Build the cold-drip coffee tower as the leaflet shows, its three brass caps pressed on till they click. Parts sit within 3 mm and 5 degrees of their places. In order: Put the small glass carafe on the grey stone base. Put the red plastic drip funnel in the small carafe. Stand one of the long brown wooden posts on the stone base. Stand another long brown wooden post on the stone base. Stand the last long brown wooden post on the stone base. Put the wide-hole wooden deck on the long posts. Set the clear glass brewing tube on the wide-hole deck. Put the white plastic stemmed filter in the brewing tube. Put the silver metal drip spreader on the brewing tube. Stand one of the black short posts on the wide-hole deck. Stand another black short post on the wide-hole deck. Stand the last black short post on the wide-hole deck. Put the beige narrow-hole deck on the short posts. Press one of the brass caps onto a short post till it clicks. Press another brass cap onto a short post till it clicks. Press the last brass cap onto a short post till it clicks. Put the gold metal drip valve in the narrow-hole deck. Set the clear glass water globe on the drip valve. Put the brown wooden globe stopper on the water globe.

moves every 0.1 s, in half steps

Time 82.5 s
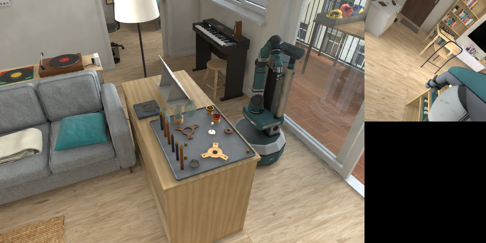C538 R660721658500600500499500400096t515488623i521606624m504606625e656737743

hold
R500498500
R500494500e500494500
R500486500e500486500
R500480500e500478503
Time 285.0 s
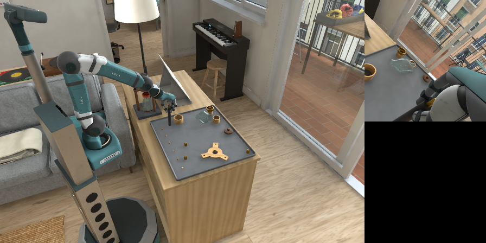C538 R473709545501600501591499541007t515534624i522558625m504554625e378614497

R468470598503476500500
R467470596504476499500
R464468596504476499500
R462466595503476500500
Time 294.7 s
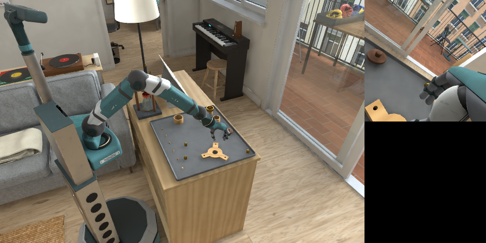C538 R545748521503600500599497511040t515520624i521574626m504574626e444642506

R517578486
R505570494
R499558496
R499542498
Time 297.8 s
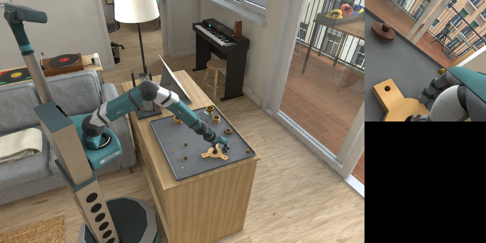C538 R546770519503600500599497511021t515528624i521563625m504564625e454656506

hold
hold
R500492500
R500484500
R500478500
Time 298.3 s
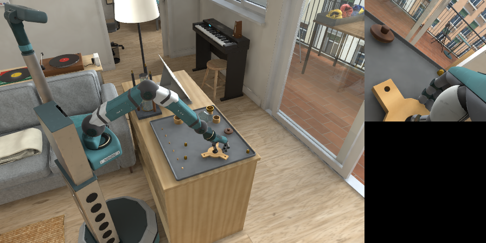C538 R546768519504600500599496511021t515528624i521563625m504564625e454655506

R500480500
hold
R501496502
hold
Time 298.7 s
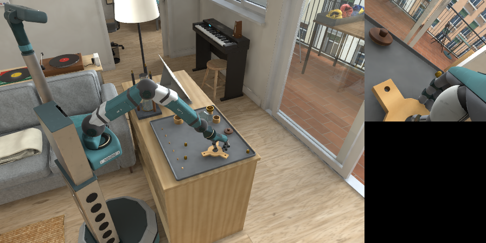C538 R546766519504600500599496511021t515528624i521563625m504564625e453653506

R500498500
hold
R500494500
R500488500e500488500
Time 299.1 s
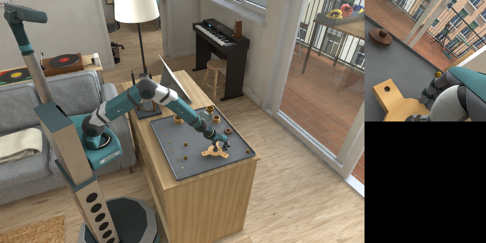C538 R546765519504600500599496511021t515528624i521563625m504564625e453653506

R500478500e500478500
R500470500e502468499
R500464500e500462500
R500454500e500456500
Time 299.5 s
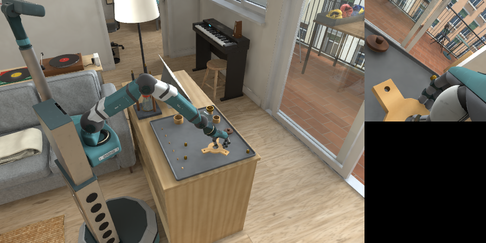C538 R546759519504600500599496511021t515528624i521563625m504564625e453647506

R500448500e497450500
R500442500e496448501
R500450500e497452500
R498456501e500456500
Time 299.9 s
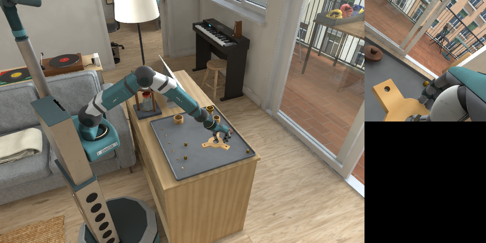C538 R546748519504600500599496511021t515528624i521563625m504564625e452637506

R500458500e500456500
R500456500e500456500
R499454498e500454500
R500452500e500452500
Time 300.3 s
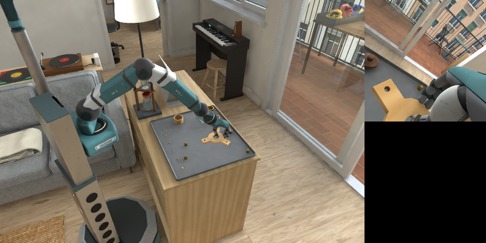C538 R546739519503600500599497511021t515528624i521563625m504564625e452628506

R500452500e500452500
R500452500e500454500
R500456500e500456500
R500454500e500456500
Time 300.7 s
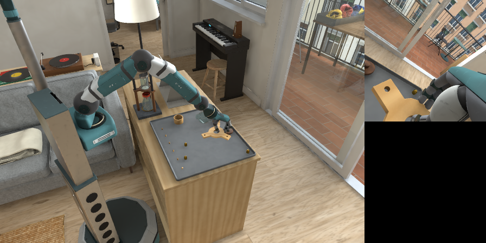C538 R546729519504600500599496511021t515528624i521563625m504564625e452618506

R500456500e500456500
R500454500e500454500
R500454500e500454500
R500454500e500454500
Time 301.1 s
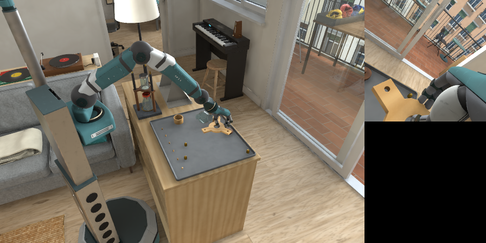C538 R546720519504600500599496511021t515528624i521563625m504564625e452609506

R500454500e500454500
R500454500e500454500
R500454500e500454500
R498454501e500454500
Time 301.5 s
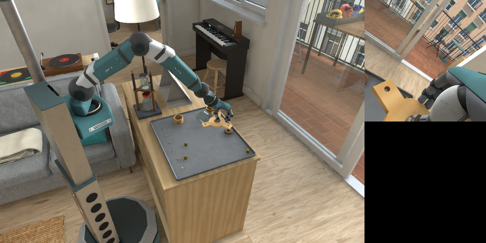C538 R546710519504600500599496511021t515528624i521563625m504564625e452599506

R500454500e500454500
R500454500e500454500
R499454498e500454500
R499456498e500456500
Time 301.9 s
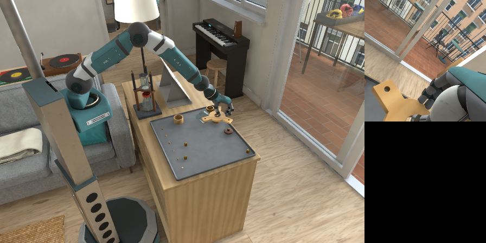C538 R546701519503600500599497511021t515528624i521563625m504564625e452590506

R500458500e500458500
R500464500e503462500
R500472500e504468502
R500482500
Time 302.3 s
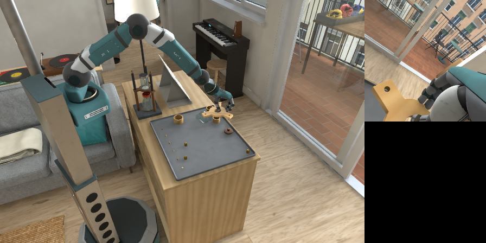C538 R546694519503600500599497511021t515528624i521563625m504564625e453582506

hold
Rt500517495m500495499
hold
hold
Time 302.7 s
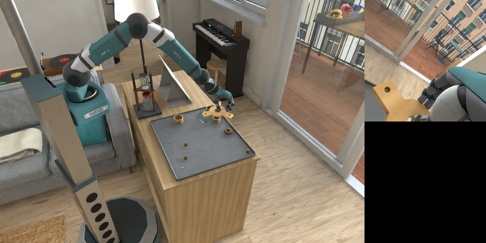C538 R546694519504600500599496511021t514528624i521563625m504564625e452581506

R493496505497496502500
R488496511495490503500
R481494515491486504500
R477492519487480506500
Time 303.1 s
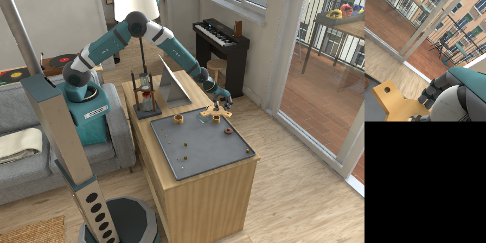C538 R543693521501600496598500518021t514528624i521563625m504564626e452580507

R471490525484476509500
R466490528482472510500
R463490531482470510500
R463488531482468510500
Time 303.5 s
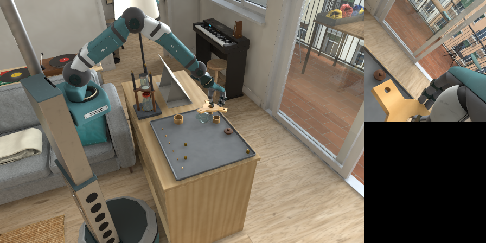C538 R536691527497599483592509537021t514528624i521563625m504564626e449577509

R463490531482468510500
R463492531484468511500
R462492534484466511500
R464492532485466510500
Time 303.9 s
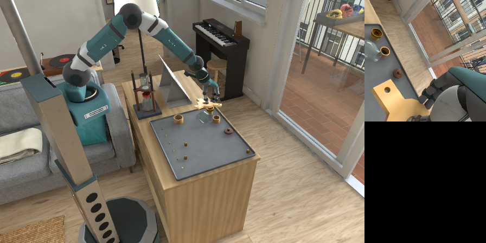C538 R529689532496595471580521556021t514528624i521563625m504564626e446574513

R464490532484466509500
R463490531485466510500
R461490532485466510500
R462490529487466509500t503517496m501494498
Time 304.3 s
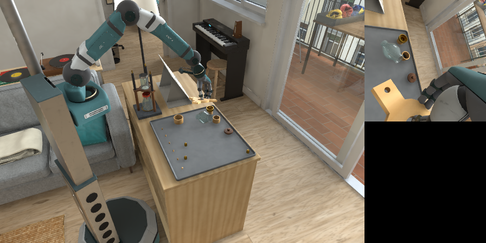C538 R521687538498592460562532571021t514528624i521563625m504564626e443572517

R462490529487464509500
R462490529487464509500
R462490529487464509500
R462490529489466508500
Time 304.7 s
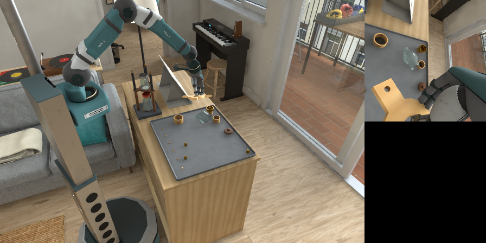C538 R513685544505588452540543581021t515528624i521563625m505564625e440569520

R462490529489466508500
R462492526490464510500
R462492526490464510500
R461492525490464510500
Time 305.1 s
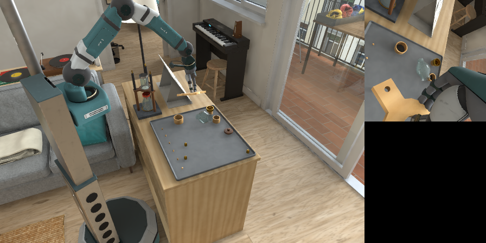C538 R506684549513584447516551585021t515528624i521563625m505564625e437568523

R462492526490464510500
R462492526491464509500
R462494529491464509500
R462494529491464509500
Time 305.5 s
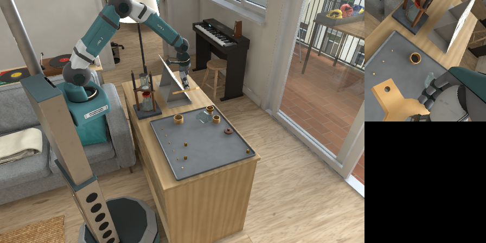C538 R498682555522581446490557582021t515528624i521563625m505564625e434566527

R462494529491464509500
R462494529491464509500
R462492529492464510500t501515495i500489497m500493498
R462492529492464510500i500495499m500495499
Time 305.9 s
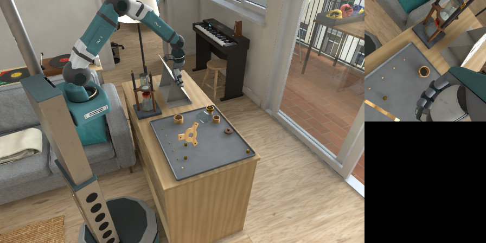C538 R491681561531580449466560573000t516543620i521554623m505557623e431566530

R463492531492464510500t499493504i501504503m499499502
R462494529494464509500i500503503m499499502
R462494529494464509500t499495503i500501502m500498501
R465494530494464509500t500502501i500497500m500495500
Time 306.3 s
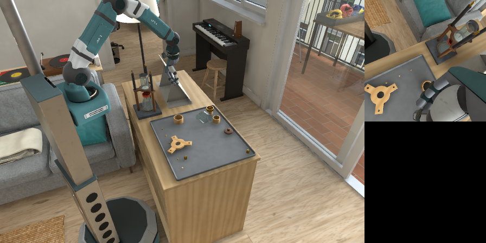C538 R483679567539580454445560558004t515536624i521556625m504555625e427565534

R466492531494464509500t500505500i500495500m500495500
R466492531492464510500i500495500
R465492530492464510500t500504500
R465494530494464509500t500506498i500496498m500498499
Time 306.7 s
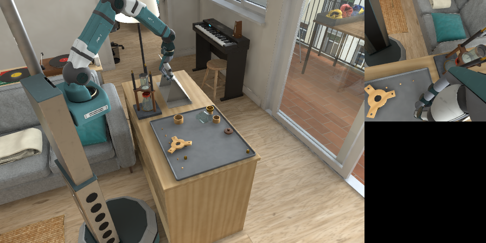C538 R476678574544581461428558539000t515541625i521552626m504551625e424565538

R463494531494464509500t501513495i499491496m501495498
R461494532495466511500t502519492i499488494m501494497
R461494532495466511500t502517493i499488495
R464494532495466511500
